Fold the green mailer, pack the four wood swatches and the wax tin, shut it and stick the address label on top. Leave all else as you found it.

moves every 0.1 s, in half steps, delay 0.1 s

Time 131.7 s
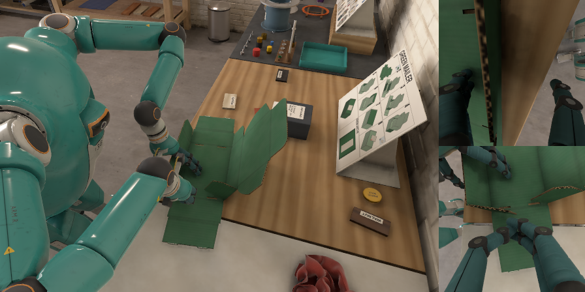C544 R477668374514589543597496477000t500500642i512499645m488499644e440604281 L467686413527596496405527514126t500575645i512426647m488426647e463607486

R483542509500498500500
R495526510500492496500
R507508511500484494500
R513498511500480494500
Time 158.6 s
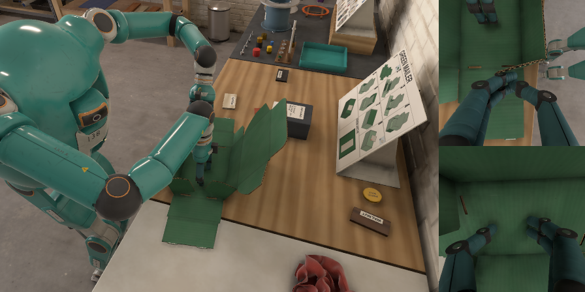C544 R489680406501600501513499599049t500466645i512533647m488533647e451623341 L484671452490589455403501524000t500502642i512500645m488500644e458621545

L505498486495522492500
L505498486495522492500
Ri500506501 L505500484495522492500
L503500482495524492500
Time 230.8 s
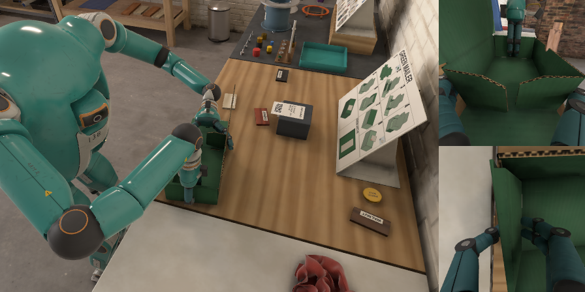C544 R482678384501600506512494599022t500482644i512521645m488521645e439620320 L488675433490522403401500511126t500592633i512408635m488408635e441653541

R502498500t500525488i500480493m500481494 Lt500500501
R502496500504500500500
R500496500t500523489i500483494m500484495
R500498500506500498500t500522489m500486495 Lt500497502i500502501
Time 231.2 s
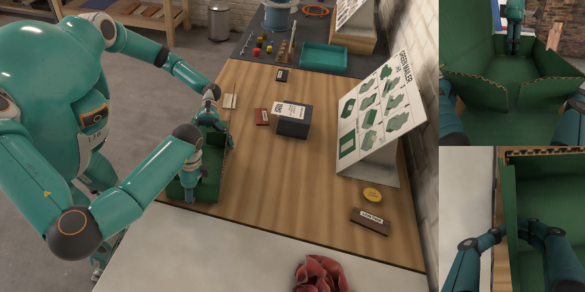C544 R483678384501600507513493599005t500489642i512511643m488511643e439620319 L488675434489522403401500511126t500595632i512408635m488408635e440653541

R500498502t500520490i500488496m500488496 Lt500496503
R498498502506500498500i500487495m500487495
Ri500486494m500486494 Lt500496503
Rt500520490i500485494m500485494 Lt500496503i500502501
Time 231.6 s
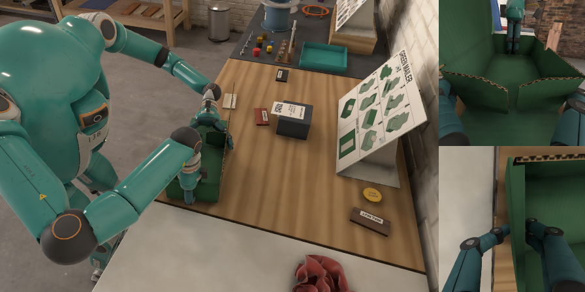C544 R483678383502599510513490599004t500491642i512511644m488511644e437620317 L488675434489522403401500511126t500594633i512408635m488408635e440653541

R500498504 Lt500496503
Lt500496503
Lt500496503
hold
Li500502501
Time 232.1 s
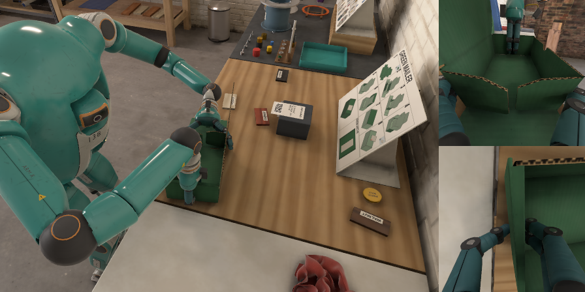C544 R483678383502599510513489599004t500490643i512511644m488511645e437620317 L488675434489522403401500511126t500593634i512409635m488408635e441653541

Lt500496502i500502502
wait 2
R500500504494498502500
R500502502490498501500
R500502504488500501500
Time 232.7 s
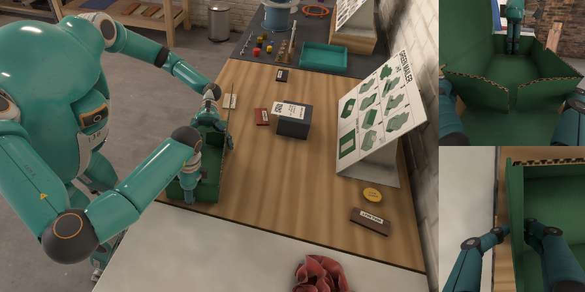C544 R483678383501600507512492599003t500490643i512511644m488511645e437620318 L488675434489522403401500511126t500591635i512409635m488408635e441653541

R500502504486500501500 Lt500498502
R500502504486500501500 Li500501501
R500504504486500503500 Lt500498501
R500504504488500501500t500523487i500484493m500484493 Lt500498501
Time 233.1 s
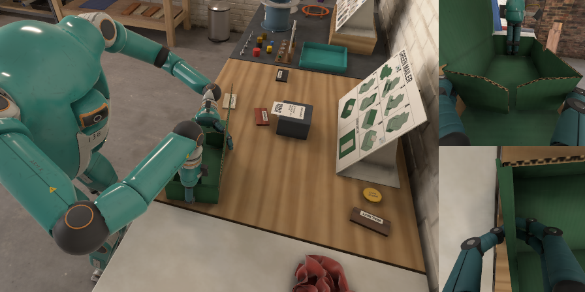C544 R483679383500600498513502599004t500490643i512510644m488511644e441619321 L488676434489522403401500511126t500592635i512409636m488408635e441653541

R500504502490500501500
Lt500499501
Li500502500
R498502502498500500500 Lt500499501
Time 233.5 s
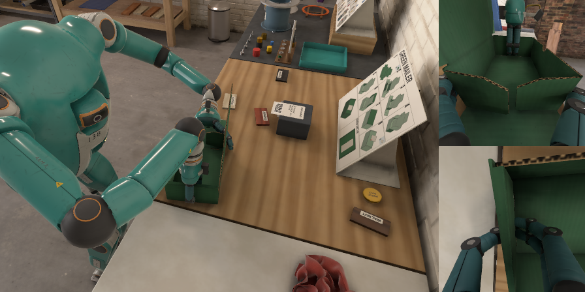C544 R483679383499600492512508599003t500490643i512510644m488511644e443619324 L488676434489522403401500511126t500592634i512409636m488408635e441653541

Lt500499501
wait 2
R498502500t500518491i500489496m500488496 Li500499500
R498500500t500513495i500493498m500493498
Rt500510496i500495499m500495499
Rt500508497i500497499m500497499
Rt500506497i500498499m500498499
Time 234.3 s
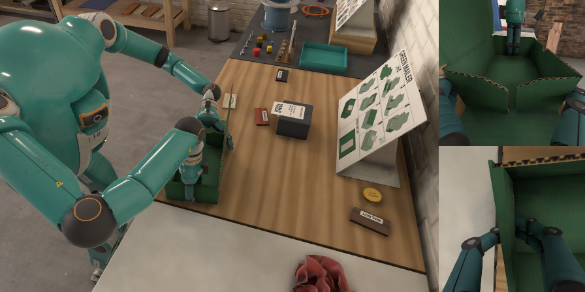C544 R482679383499600492513508599005t500489644i512511645m488511645e443619324 L488676434489522403401500511126t500592634i512409635m488408635e441653541

Rt500505498i500499500m500499500
Rt500504498i500499500m500499500
Rt500503499
Ri500499500m500499500 Li500503502m500503502
Ri500500501 L500500502t500494504m500505503
Rt500504499i500499500 L502500504i500503502
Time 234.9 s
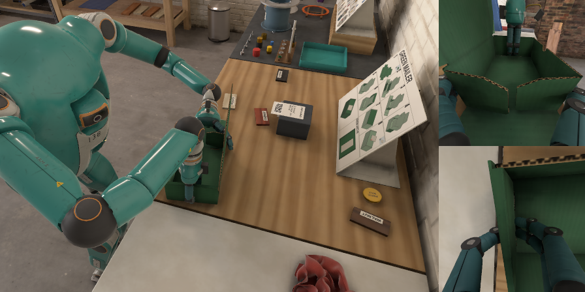C544 R482679383499600491513509599007t500489644i512512645m488512646e443619324 L488675434489522403401500511126t500592634i512410636m488410636e441653541

L502500506i500503502m500504502
L502500506i500504503m500503502
L500500504t500497502i500504503
Lm500503502
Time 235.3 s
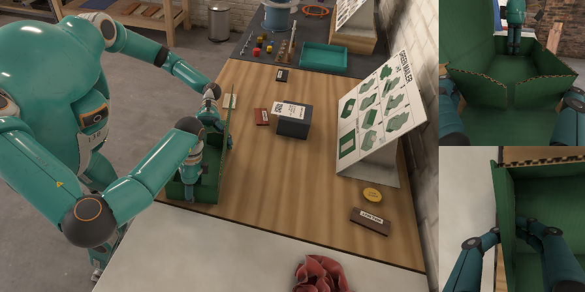C544 R482679383499600491512509599007t500489645i512513646m488513646e443619325 L489675435490522403401500511126t500588637i512411637m488414638e440653542

Lt500497502i500504502
Lm500503502
Li500504502
Lt500497502m500503502
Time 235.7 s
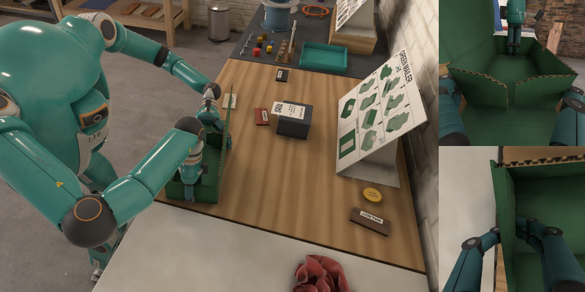C544 R482679383499600491512509599007t500489645i512513646m488513646e443619325 L489675435490522403401500510126t500588637i512413638m488415639e440652542

hold
Lm500504502
Rt500506498i500496499m500496499
Rt500515493i500489496m500490496
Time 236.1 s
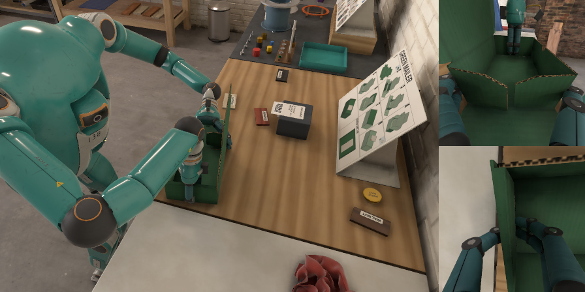C544 R482679383499600491512509599007t500489645i512513646m488513646e443619325 L489675435490522403401500510126t500588638i512413638m488415640e440652542

Rt500523487i500482492m500482492
Rt500525485i500480491m500481491
Rt500525485m500481491
R500502500496500500500 Lt500498501
R500506500492500501500 Li500502501
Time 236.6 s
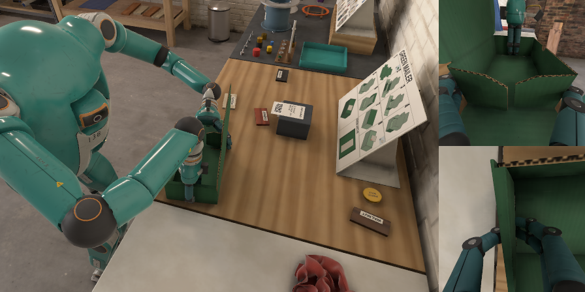C544 R482679383499600492512509599003t500491644i512511645m488511645e443619324 L489675435490522403401500510126t500588638i512413638m488415640e440652542

R502508500490500501500
R502510500492500501500 Lm500504502
R502512500492500501500 Lt500497502i500503502
R502514498
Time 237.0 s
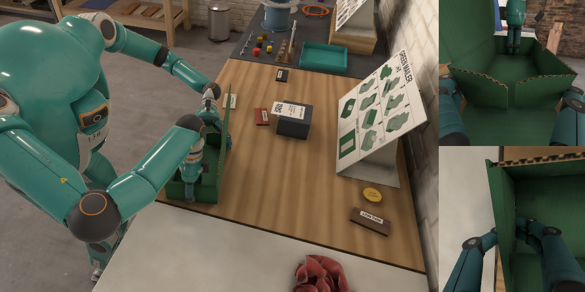C544 R482679383498599486512514598003t500490644i512511645m488511645e445618327 L488675435490522403401500510126t500587638i512413638m488415640e440652542

R502514498496500500500 Lm500505503
hold
hold
R502508498500500500500 Lt500499501i500501501m500503502
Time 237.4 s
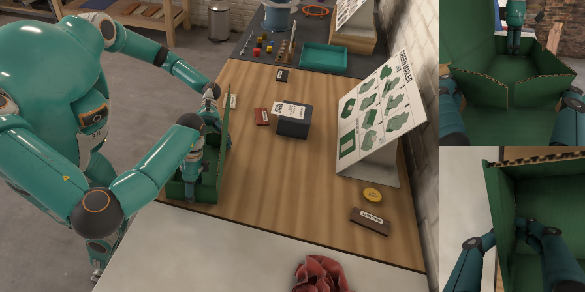C544 R482679383498599484512517598003t500490644i512511645m488511645e446618328 L488675435490522403401500510126t500587638i512413638m488415640e440652542

R502502498504500500500t500519490i500486494m500487495 Lm500502501
R502500498506500500500t500507497i500495498m500495498 Lt500499500m500501500
R502498500508500499500t500499500i500501500m500501500 Li500501500
R502494500510500499500t500498500i500502500m500502500 Lt500499500m500501500
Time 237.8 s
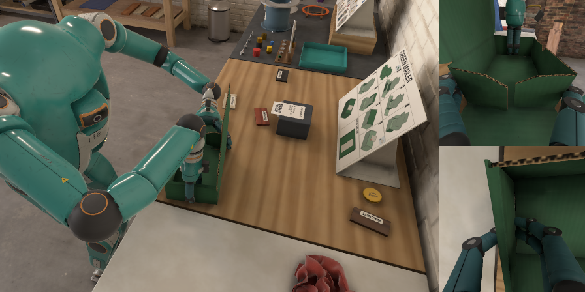C544 R483679383498599487512513598005t500489645i512511645m488511645e445618327 L488675435490522403401500510126t500588638i512413638m488415640e440652542

R502488500512500499500t500501500i500500499m500500499 Lt500499501i500501501
R502474500516500499500t500500499i500501500m500501500 Lt500496502i500503502m500504502
R502460500518500497500t500494499i500506500m500506500
R502452500516500497500t500484499i500515501m500515501 Lt500497502i500504502
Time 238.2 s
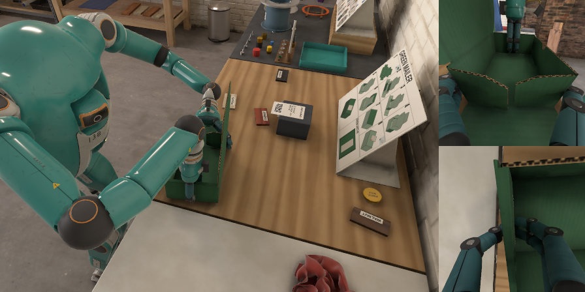C544 R483675383500600497512503599009t500486645i512512645m488513645e443618323 L489675435490522403401500510126t500586638i512412638m488416640e440652542

R500454498510500499500t500482499m500513501
R500472498t500488501i500510501m500510501 Lt500498502m500504502
Rt500497501 Lt500497502
hold
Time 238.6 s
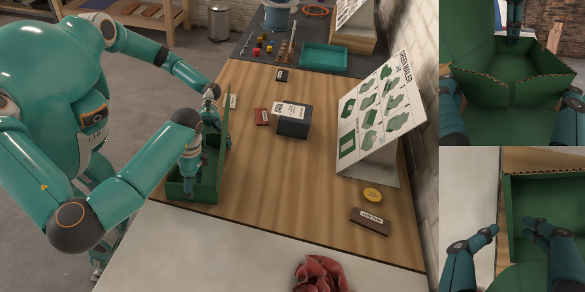C544 R483667383501600503512496599040t500469645i512526646m488526646e440614320 L488675435490522403401500510126t500587638i512414639m488416640e440652542

hold
R504504500498498502500t500503500i500497500m500497500 Lt500498501i500501500m500502501
R506508498494498502500t500505500i500496500m500496500 Lt500499501i500499500m500501501
R504508498i500496500
R500506498t500505500i500496500m500496500 Li500500501
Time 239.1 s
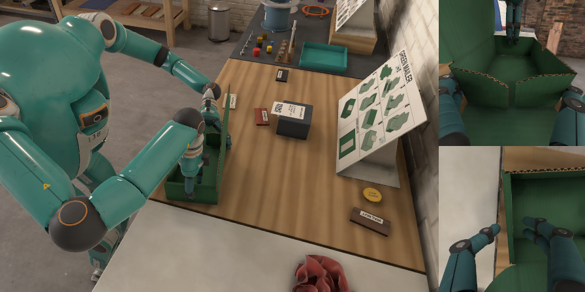C544 R484668383500600501511499599035t500473645i512525646m488525646e441614321 L488675435490522403401500511126t500587638i512414639m488416640e440652542

R498504500t500504500i500496500m500496500 Lt500499500i500501500m500501500
Rt500504500i500496500 Lt500500499m500500499
Rt500504500i500496500m500496500 Lt500502498i500499498m500498498
Rt500504500i500496500m500496500 Lt500504497i500496497m500496497
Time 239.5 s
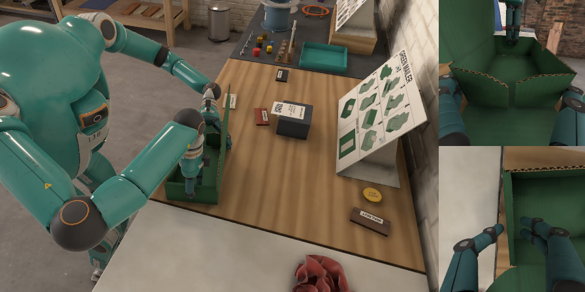C544 R484669383500600501511499599026t500478645i512521646m488521646e441615321 L489675435490522403401500510126t500588638i512413639m488416640e440652542

Rt500504500i500496500 Lt500505497i500494497m500495497
Rt500504500i500496500m500496500 Lt500507494i500493496m500491495
Rt500504500i500496500m500496500
Rt500504500i500496500 Li500496498
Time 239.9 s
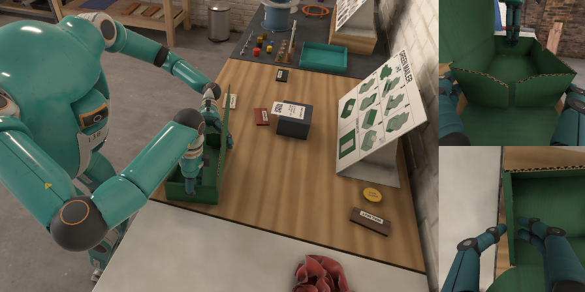C544 R484669383500600501511499599017t500483645i512516646m488517646e441615321 L489675435490522403401500510126t500593634i512408635m488410636e440652542

Rt500504500i500496500m500496500 Lm500497498
Rt500505500i500496500m500496500 Lt500505496i500494496m500493496
Rt500505500i500496500 Lt500506495i500494495m500492495
Rt500499500i500501500m500496500
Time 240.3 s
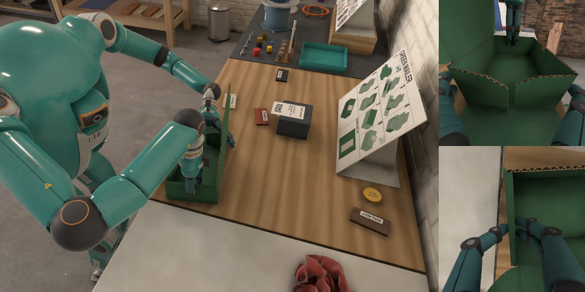C544 R484669383500600501511499599008t500487645i512512646m488513646e441615321 L489675435490522403401500510126t500597630i512403633m488403632e440652542

Rt500505498i500496499m500497499 Li500497498m500498498
Rt500516492i500488495m500489495 L500500502
Rt500526485i500480490m500482491 L499498510
Rt500528483i500478489m500480490 L501498518
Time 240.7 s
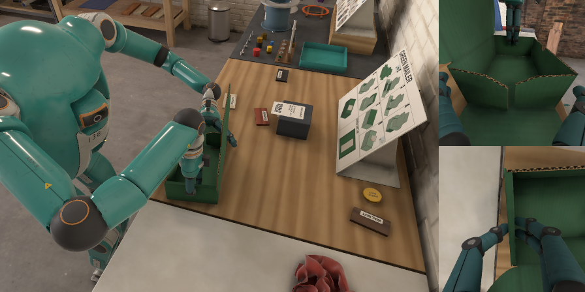C544 R484669383500600501511499599005t500488645i512511646m488511646e441615321 L489675435490522403401500510126t500602626i512399629m488398629e440652542

Rt500527484m500480490 L503498522500502500500
L504498524
Rt500526485 L502498524
L498498526502500500500t500496504i500505503m500505503
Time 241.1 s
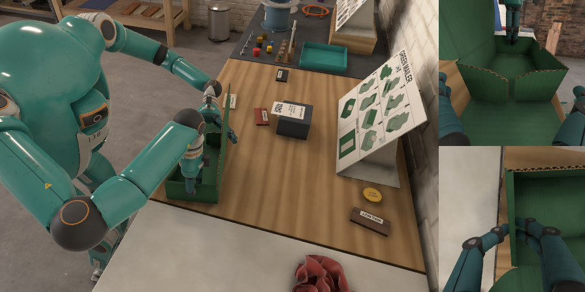C544 R484669383500600501512499599003t500490644i512510646m488510646e441615321 L489675439489522403401500511126t500602626i512398629m488398629e439651544

L500492536506500500500t500495505i500506504m500506504e494474526
L499486546508500499500t500491508i500509506m500510506e494460534
R500500500 L500482554510500499500t500487510i500513508m500513508e492456536
L500482554510500499500t500487510i500512508m500512508
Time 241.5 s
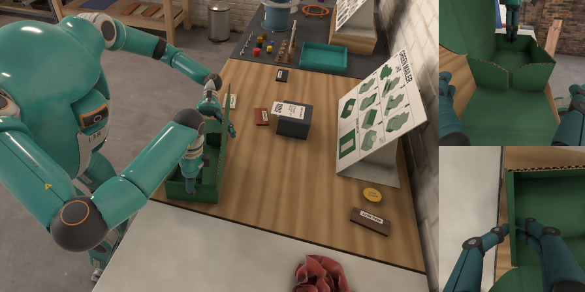C544 R484669383500600501512499599003t500490644i512510646m488510646e441615321 L489673447489526404401500511126t500597630i512404633m488404633e437646549

L500490534t500495504i500510506m500509506
L499496510502502500500t500496503
Lt500495503i500505503m500504502
Lt500497502i500501501m500501501
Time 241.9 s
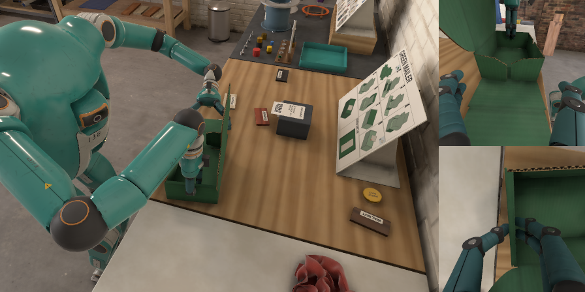C544 R484669383500600501512499599003t500490644i512510646m488510646e441615321 L489671455489530405401500511126t500587638i512416640m488416641e436641554

L500500500t500498501m500501501
Lt500499500i500501500m500502501
Lt500496503i500504503m500505503
Lt500494504i500507504m500507504
Lt500493504i500507504m500507504
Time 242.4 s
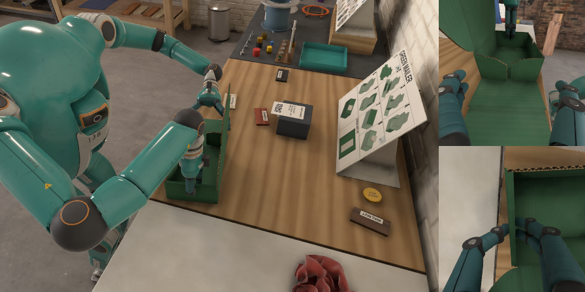C544 R484669383500600501512499599003t500490644i512510646m488510646e441615321 L489671455489531405401500512126t500582641i512419642m488419642e436641553

Li500506503
Li500503502
hold
hold
